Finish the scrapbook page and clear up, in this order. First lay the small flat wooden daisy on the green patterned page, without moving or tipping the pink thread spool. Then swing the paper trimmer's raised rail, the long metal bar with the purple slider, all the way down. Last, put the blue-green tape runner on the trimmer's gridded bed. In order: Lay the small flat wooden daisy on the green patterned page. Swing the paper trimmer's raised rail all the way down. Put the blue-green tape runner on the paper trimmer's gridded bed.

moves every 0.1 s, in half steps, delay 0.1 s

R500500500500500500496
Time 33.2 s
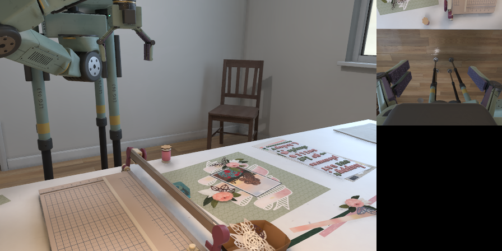C516 R457513467500600500412500452120e386495431

R503506497
R509514495500500500486e493494504
R518528488e484486508
R529544482500500500477e480476514
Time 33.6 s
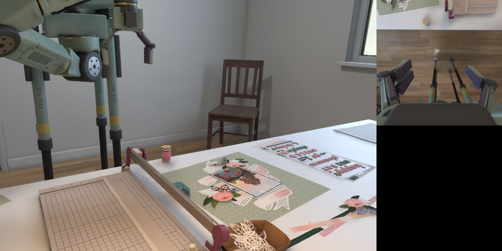C516 R459516466500600500412500452106e385494432

R539562476e481466518
R549576468500500500474e495476509
R553582464e519506492
R555584463500500497476e532528482
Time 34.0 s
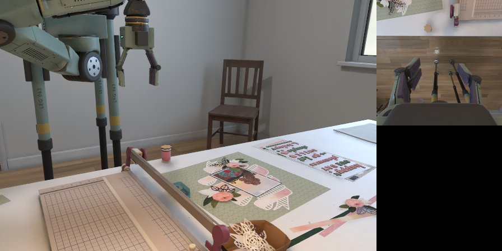C516 R468531460499600500412499452074e385490433

R556584464
R555584466497502497479
R551580468
R549578468499500498500
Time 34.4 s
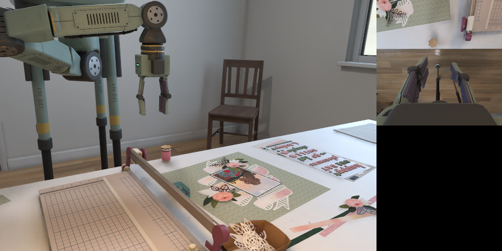C516 R479549452499600500412499453048e393498429

R541566474
R530550480
R517530489
R509516495
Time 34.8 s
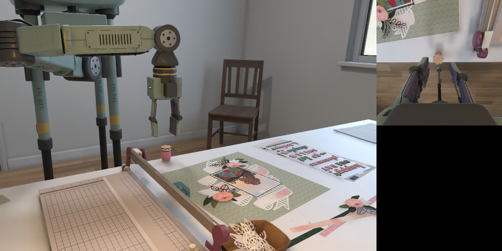C516 R486560448499600500412499452048e398503427

R506508498
hold
hold
R500502500
R500510500
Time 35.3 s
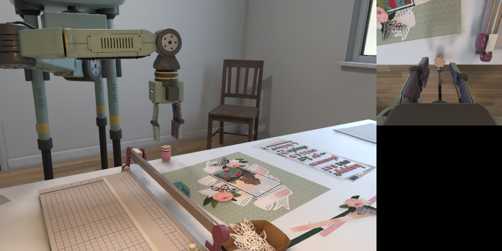C516 R486561448500600500412500452048e399504427

R498518501500500500497
R497524503500500500507
R498526501500498500504
R500524503
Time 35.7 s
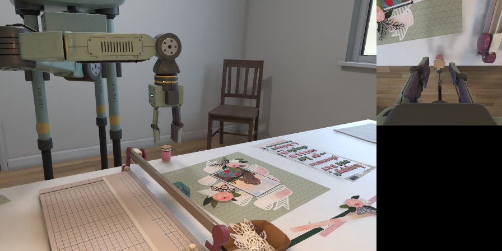C516 R486565448500600500412500452045e398506426

R501518502
R500510500
hold
hold
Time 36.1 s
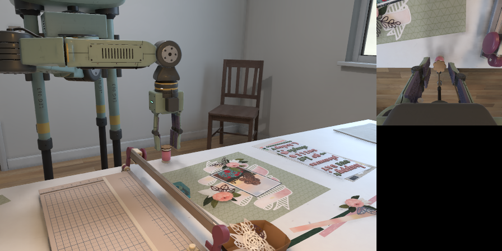C516 R486569448500600500413500451041e399508426

hold
hold
hold
R500500500500500500486
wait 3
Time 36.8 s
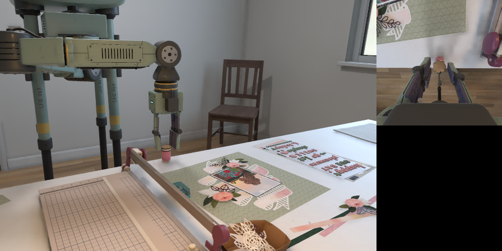C516 R486569448500600500413500451031e399508426

hold
hold
R500500500500500500497
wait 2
R500492500
R500482497
R505472483
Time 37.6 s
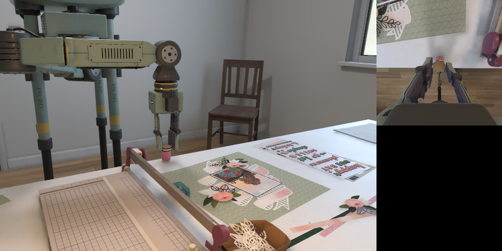C516 R486568448500600500413500451030e399507426

R511472466
R519490441
R526508422
R529518409
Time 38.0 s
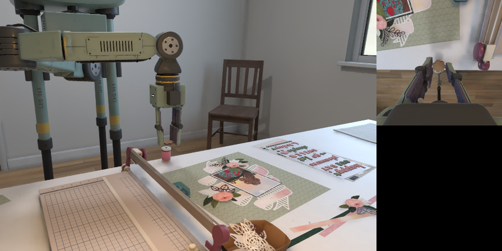C516 R489564439500600500413500451030e400506426

R526522414
R520536432
R513550456
R508550478
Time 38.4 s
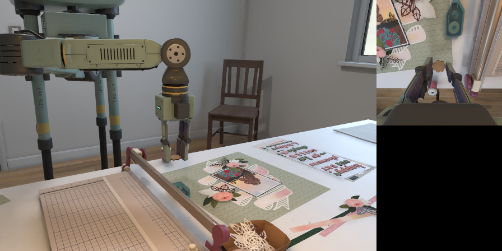C516 R494570423499600501413500452030e404511425

R502540493
R500528500
R500518500
R500508500
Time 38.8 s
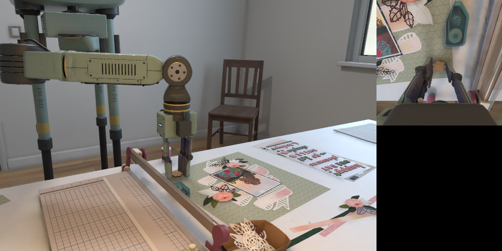C516 R494578421500600500413500451030e404514425

R500502500
hold
hold
R500500500500500500506
hold
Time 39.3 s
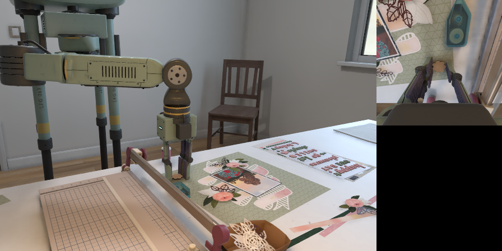C516 R494578421500600500413500451030e404514425

hold
hold
hold
hold
R500490500
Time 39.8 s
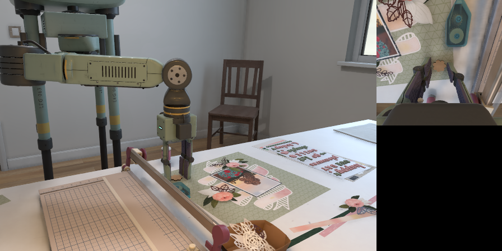C516 R494578421500600500413500451036e404514425

R500478500500500500505
R499456498500500497500
R499436496503500495500
R496418493505500493500
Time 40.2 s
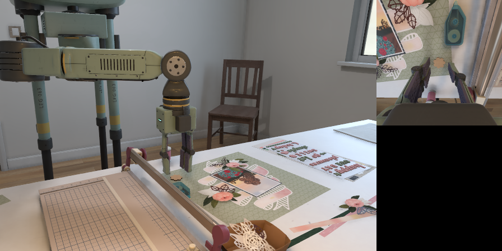C516 R494570421502600501413502451041e403511425

R492412484505498491500
R480430457507498489500
R467456431507498489500
R463484420507498489504
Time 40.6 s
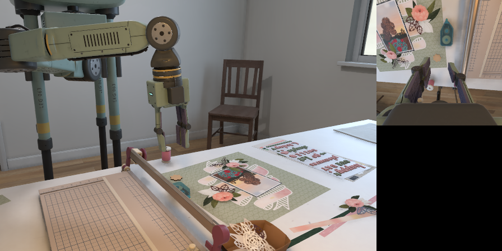C516 R490555412509599505414510451041e397507426

R464498424505498491500
R471504439503498495500
R480504457502500496500
R489502478500500497504
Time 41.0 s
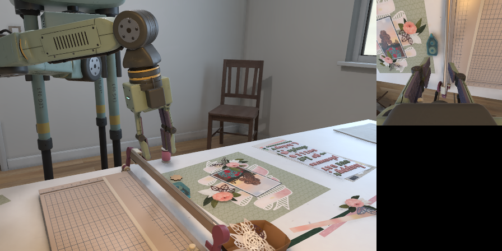C516 R484555399514599509415517450041e392510427

R493502488500500500504
R498500494500500500497
hold
hold
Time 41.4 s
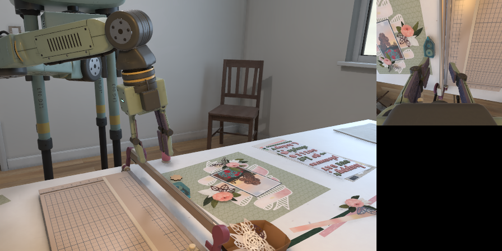C516 R483555397515598509415517450042e392510427

hold
hold
hold
R499512498500500500497
R496524498500500500493
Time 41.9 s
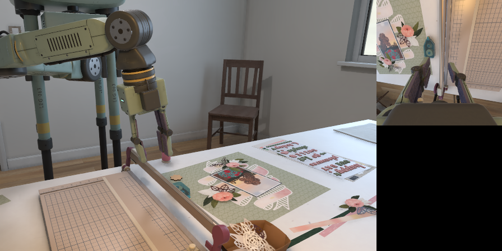C516 R483556397515599509415517450041e392511426

R495538497
R492544496
R485542491
R480534488
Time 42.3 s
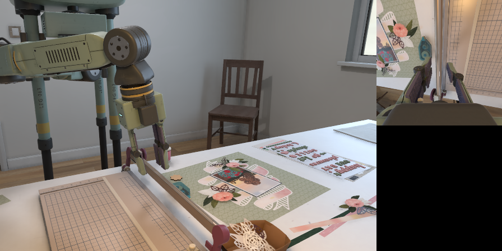C516 R481564396515599509415517450035e390515426

R476522486
R472512484
R473506483
R479504486
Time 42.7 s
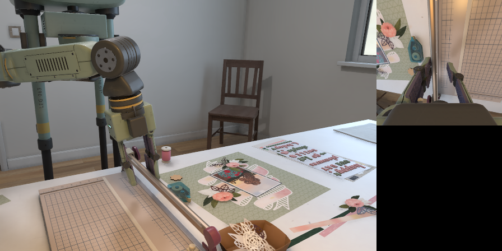C516 R476567393515598509415517450035e386517427

R484510490
R485518491
R488522492
R489522493
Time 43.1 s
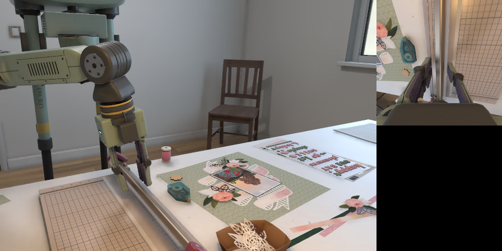C516 R472570391515598509415517450035e384518428

R493518495
R495516497
R495510497
R496506498
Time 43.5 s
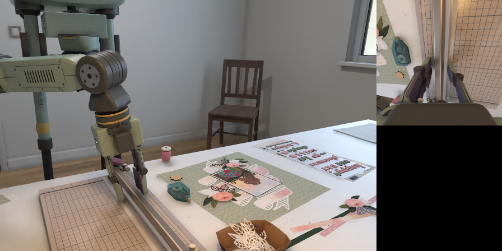C516 R471574390515598509415517450035e383520428

R496502498
R496500498
R495498497
R495498497
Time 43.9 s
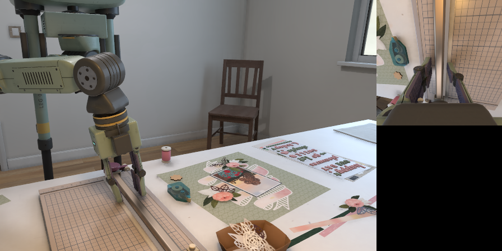C516 R470574390515598509415517450035e382520428

hold
hold
hold
R500490500498500501505
R503476500497500505508
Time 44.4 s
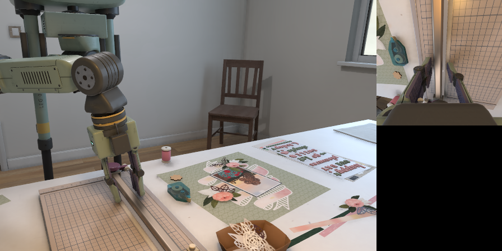C516 R469574389515599509415517450035e382520428

R511456504493500511500
R523444509490500516516
R553460524490502519500
R582486534491504518519
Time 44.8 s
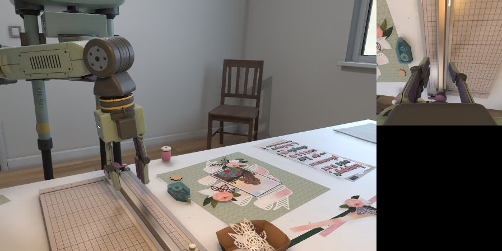C516 R473564391506600503414507450049e390511427

R597504540
R591508539498502504500
R568516530
R548522520499502498500
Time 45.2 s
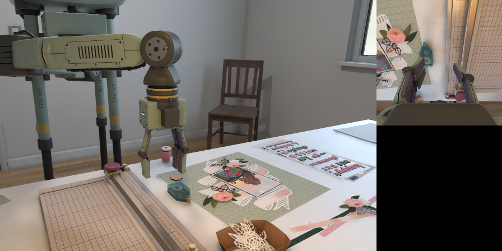C516 R492565399499600500413499451065e408510425

R524520511
R512512505
R504506502
hold
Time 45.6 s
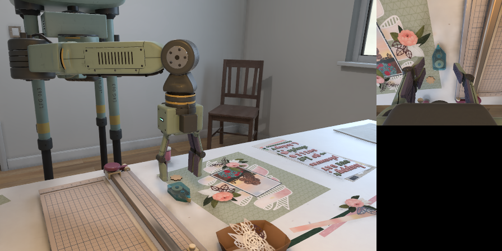C516 R497568401500600500412500452065e411511425

R500500500
hold
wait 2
R498508501500498500500
R497520503500498500492
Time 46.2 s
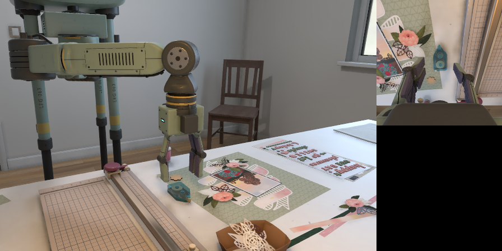C516 R497569401500600500412500452065e410511425

R496532501500496500500
R497536503500496500485
R498532501
R500524500
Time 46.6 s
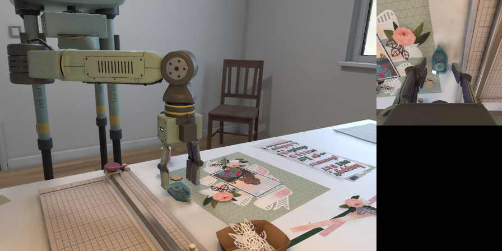C516 R497575401500600500414500450050e409515425

R500514500
hold
hold
hold
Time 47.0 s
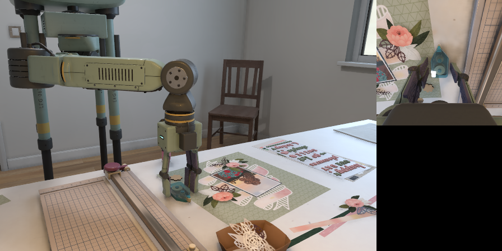C516 R497578401500600500414500450050e409516425

R500500500500500500483
hold
hold
hold
hold
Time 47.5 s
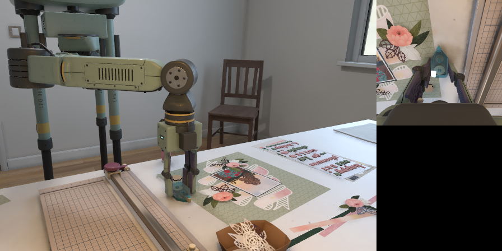C516 R497578401500600500414500450038e409516425

hold
R500500500500500500494
hold
hold
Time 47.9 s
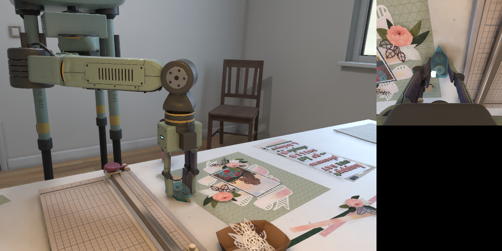C516 R497578401500600500414500450037e409516425

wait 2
R500488500
R500474500
R499452498
R492436496
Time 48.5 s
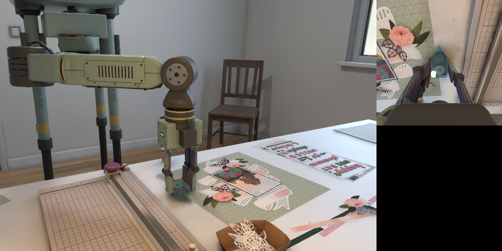C516 R497574401500600500414500450037e409513425

R468438480
R440450464
R418474451
R413492447
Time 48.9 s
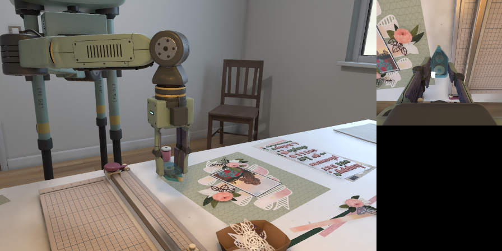C516 R488562396500600499414500450037e401508426

R409500445e437510505
R410500447
R406502445
R409504445
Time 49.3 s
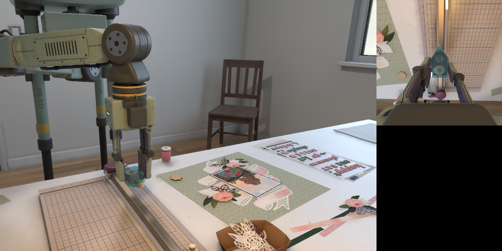C516 R468562385500600500414500450037e387509428

R420520452
R436536462
R463548476
R487550490
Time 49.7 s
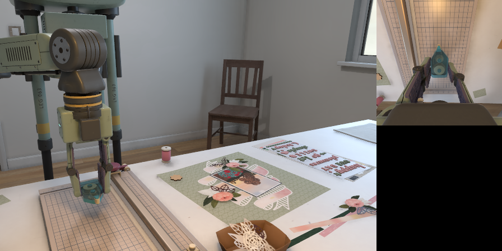C516 R453567375500600500414500450037e380513429

R500540500
R501524502500500500500
R500510500
hold
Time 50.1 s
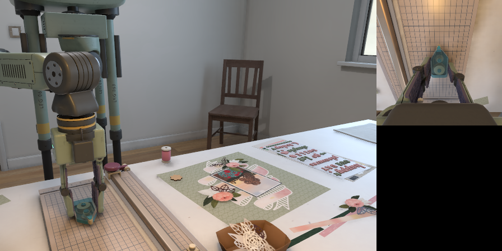C516 R452575375500600500414500450037e379516429

hold
hold
R500500500500500500515
R500500500500500500511
hold
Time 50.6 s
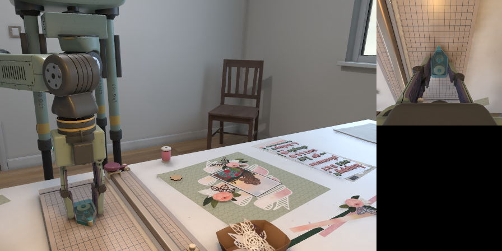C516 R452575375500600500414500450040e379516429

hold
hold
hold
R500494500
R500484500
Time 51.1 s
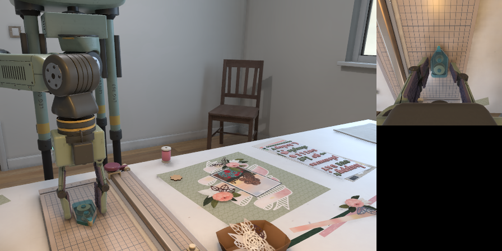C516 R452575375500600500414500450048e379516429

R500464500500500500511
R500440500
R500426500500500500518
R501420502
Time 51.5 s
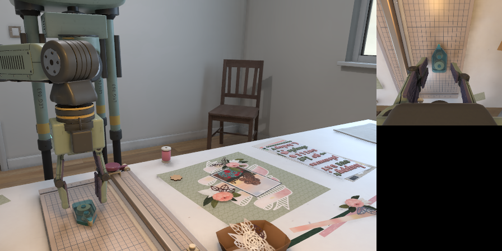C516 R452565375500600500414500450060e380510429

R500434500500500500507
R500456500
R500478500
R500490500
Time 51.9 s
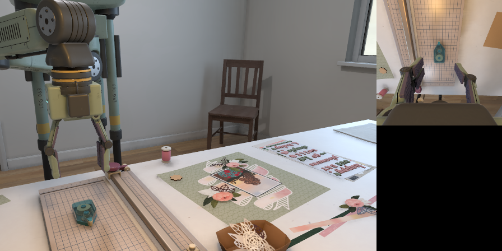C516 R452553375500600500414500450071e381505430

hold
R500500500
hold
hold
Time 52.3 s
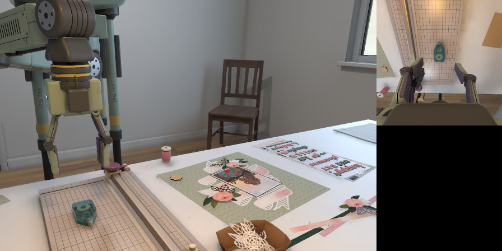C516 R452552375500600500414500450070e381505430

hold
hold
hold
hold
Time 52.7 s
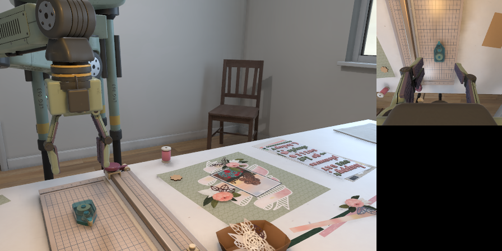C516 R452552375500600500414500450070e381505430

hold
hold
hold
hold
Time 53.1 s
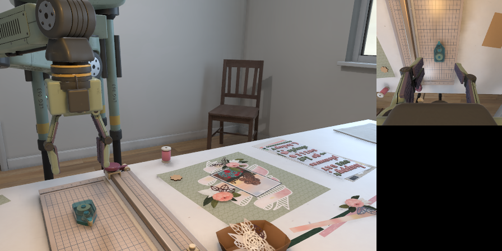C516 R452552375500600500414500450070e381505430

done
